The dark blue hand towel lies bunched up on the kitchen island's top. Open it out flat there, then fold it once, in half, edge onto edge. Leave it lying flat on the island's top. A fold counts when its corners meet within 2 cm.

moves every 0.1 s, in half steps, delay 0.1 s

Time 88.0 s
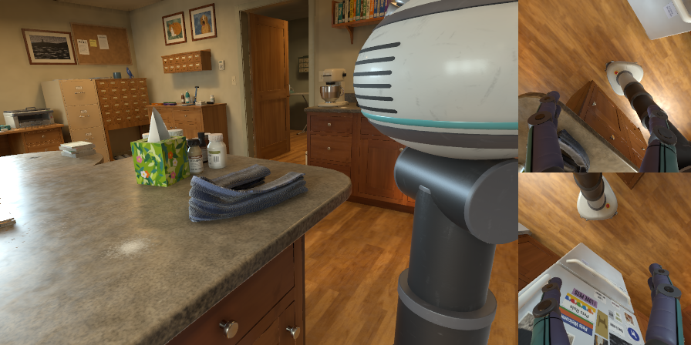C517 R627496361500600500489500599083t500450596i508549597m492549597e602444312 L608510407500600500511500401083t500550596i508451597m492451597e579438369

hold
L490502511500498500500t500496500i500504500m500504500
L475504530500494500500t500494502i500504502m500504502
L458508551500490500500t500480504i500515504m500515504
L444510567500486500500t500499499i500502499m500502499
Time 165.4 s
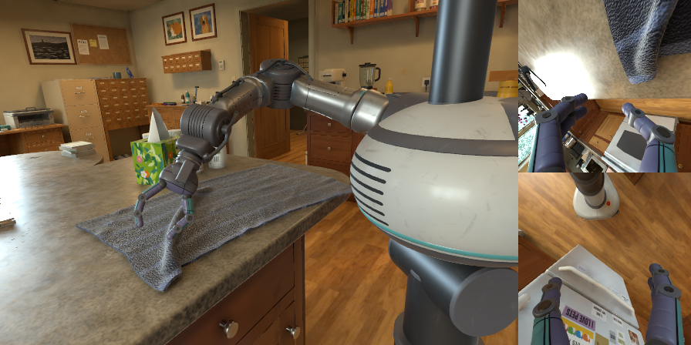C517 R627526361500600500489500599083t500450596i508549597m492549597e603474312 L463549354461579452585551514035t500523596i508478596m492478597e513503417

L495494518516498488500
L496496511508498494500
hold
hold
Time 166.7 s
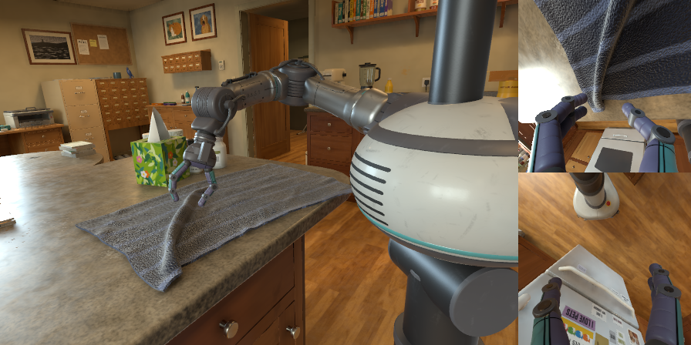C517 R627526361500600500489500599083t500450596i508549597m492549597e603474312 L471550384471591471588537528035t500523596i508478596m492477597e527505433

L532504598518496496500
L532506598519496498500
L532504598519496498500
L532504598518496496500
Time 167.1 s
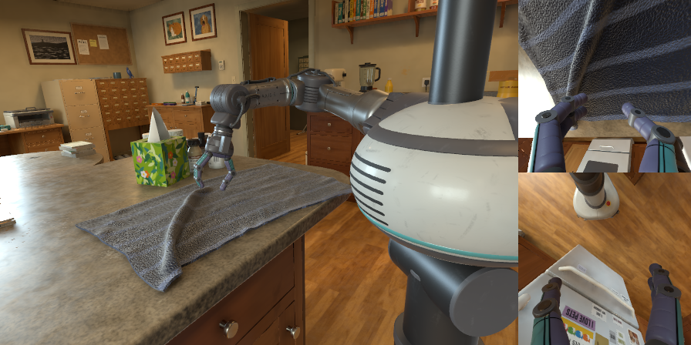C517 R627526361500600500489500599083t500450596i508549597m492549597e603474312 L478551405474595482588531536035t500523596i508478596m492477597e539513442

L531504596516496497500
L533506595516496497500
L534504597518496496500
L532504598518496496500
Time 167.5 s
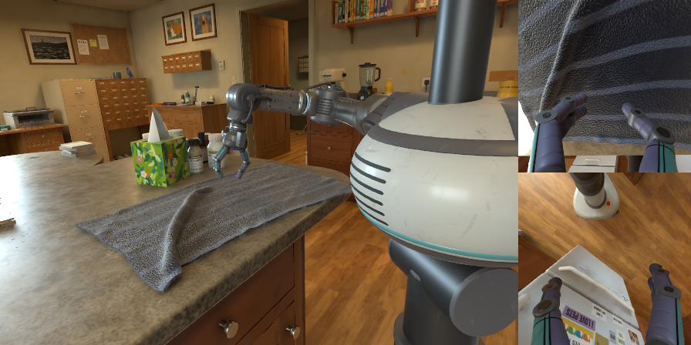C517 R627526362500600500489500599083t500450596i508549597m492549597e603474312 L486552426477597493588524542035t500523596i508478596m492477597e548522445

L531506596518494496500
L531504596519496498500
L532504598519496498500
L532504598518496496500
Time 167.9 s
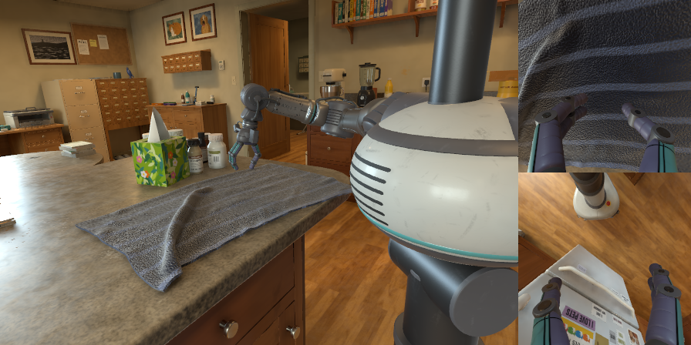C517 R627526361500600500489500599083t500450596i508549597m492549597e603474312 L493553447479598505587516547035t500523596i508478596m492477597e554530446

L534506597518496496500
L533506595518496496500
L531504596518496496500
L532504598518494496500
